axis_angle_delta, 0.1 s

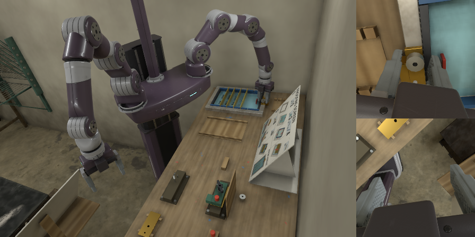R 322 -432 297, 0 0 -100, 0 -100 0, 94. L 160 563 52, 0 -1 -100, -97 -23 0, 38. Base. Camera 956 -471 904, -71 39 -59, 57 81 -15

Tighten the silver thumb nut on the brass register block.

right position: 0.0 0.0 0.0; rotation: 0.92 0.38 0.00 0.1
left position: 0.0 0.0 0.0; rotation: 0.00 0.00 1.00 16.0
base: 0.0 0.0 0.0
